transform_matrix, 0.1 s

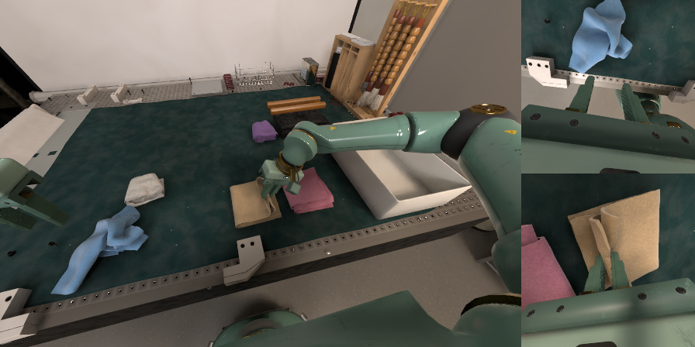R 462 -104 836, -1 41 -91, -2 91 41, 11. L 386 315 1013, 0 0 -100, -8 -100 0, 42. Base. Camera 175 -17 1289, 63 -15 -76, -22 -97 0
right matrix: -1.000 -0.023 -0.013 0.462 -0.026 0.914 0.405 -0.104 0.003 0.405 -0.914 0.836; gripper: 0.011
left matrix: 0.997 -0.079 0.001 0.386 -0.079 -0.997 -0.003 0.315 0.001 0.003 -1.000 1.013; gripper: 0.042
base: 0.000 0.000 0.000

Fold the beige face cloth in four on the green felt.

right matrix: -1.000 -0.018 -0.008 0.462 -0.019 0.914 0.406 -0.105 0.000 0.406 -0.914 0.835; gripper: 0.006
left matrix: 0.997 -0.079 0.001 0.386 -0.079 -0.997 -0.003 0.316 0.001 0.003 -1.000 1.013
